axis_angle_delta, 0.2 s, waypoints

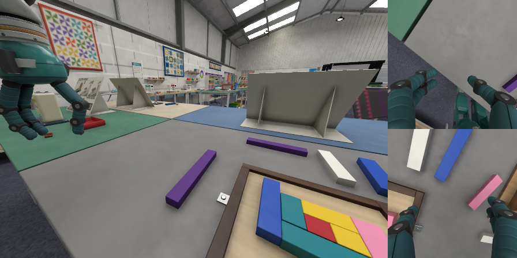R 392 -380 85, 3 -13 -99, 1 -99 13, 126, tips 0 -75 145, 12 74 147, -12 74 147. L 415 317 131, 0 0 -100, 26 -96 0, 57, tips 0 38 145, 12 -36 147, -12 -37 147. Base. Camera 201 11 218, 94 11 -33, 11 -99 0

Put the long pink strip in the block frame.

right position: 0.9 -3.4 -0.5; rotation: 0.06 0.21 0.98 17.7; thumb: 0.0 -0.1 0.1; index: 0.0 0.0 0.0; middle: 0.0 0.0 0.0
left position: 0.0 0.0 0.0; rotation: 0.45 0.49 0.74 0.4; gripper: 5.7; thumb: 0.0 0.0 0.0; index: 0.0 0.0 0.0; middle: 0.0 0.0 0.0
base: 0.0 0.0 0.0
